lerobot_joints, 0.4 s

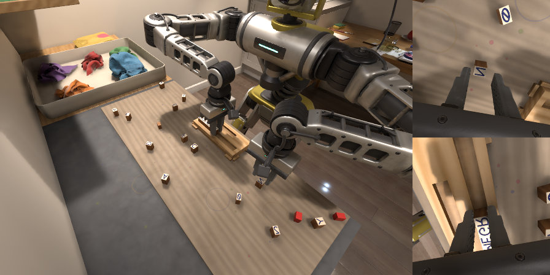R joints 94 14 -98 115 -89 82 9, 314 7 51, 0 0 -100, 100 1 0, 19. L joints 84 65 -85 128 88 -91 -111, 340 234 66, 0 -1 -100, 10 -99 1, 31. Torso joints 329. Base. Camera 640 348 513, -43 -53 -73, -78 62 2
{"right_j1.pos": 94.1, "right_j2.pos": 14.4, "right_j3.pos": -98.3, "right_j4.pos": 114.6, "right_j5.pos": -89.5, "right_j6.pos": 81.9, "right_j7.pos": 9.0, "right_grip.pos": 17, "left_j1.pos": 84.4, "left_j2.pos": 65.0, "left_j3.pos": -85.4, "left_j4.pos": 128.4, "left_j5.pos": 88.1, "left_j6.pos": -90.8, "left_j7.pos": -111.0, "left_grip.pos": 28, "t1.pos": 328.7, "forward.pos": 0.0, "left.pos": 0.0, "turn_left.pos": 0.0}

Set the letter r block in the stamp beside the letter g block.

{"right_j1.pos": 94.6, "right_j2.pos": 14.7, "right_j3.pos": -97.6, "right_j4.pos": 114.9, "right_j5.pos": -88.7, "right_j6.pos": 82.4, "right_j7.pos": 8.9, "right_grip.pos": 28, "left_j1.pos": 84.4, "left_j2.pos": 65.1, "left_j3.pos": -85.4, "left_j4.pos": 128.5, "left_j5.pos": 88.1, "left_j6.pos": -90.8, "left_j7.pos": -111.0, "left_grip.pos": 28, "t1.pos": 328.8, "forward.pos": -0.1, "left.pos": 0.0, "turn_left.pos": 0.0}
